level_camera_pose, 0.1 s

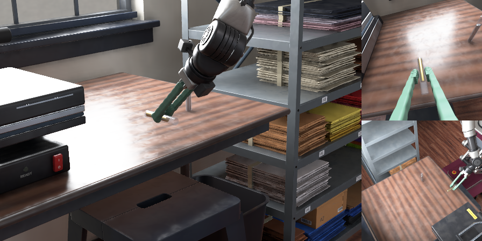R -51 386 1257, -50 71 50, 71 0 71, 16. Camera 1184, -1 31 95, 100 3 0
R487596564450571550571500571016

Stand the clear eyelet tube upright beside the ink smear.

R487596567451571551558483580008
